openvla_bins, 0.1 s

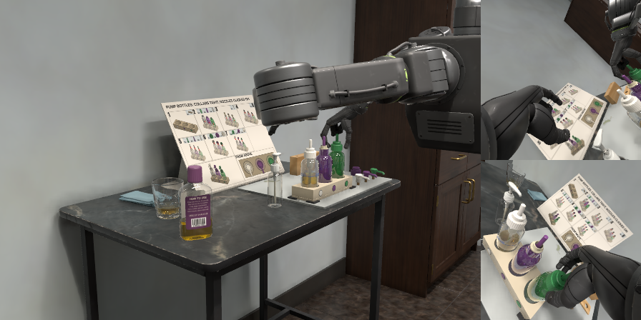R 286 -45 1479, 3 98 20, -92 -6 40, 41, tips 14 12 105, 20 66 105, 5 66 105, -8 35 49, -18 34 44. L 83 -87 1287, -7 62 78, 9 78 -62, 25, tips 6 -21 104, 17 -79 105, 5 -37 53, -9 -36 47, -17 -35 42. Base. Camera 397, -1 -98 -20

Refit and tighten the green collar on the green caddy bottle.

129 128 127 127 94 119 137 128 128 128 128 128 128 128 128 128 128 128 127 128 128 128 128 128 128 128 128 128 78 128 128 128 128 128 128 128 128 128 128 128 128 128 128 128 128 128 128
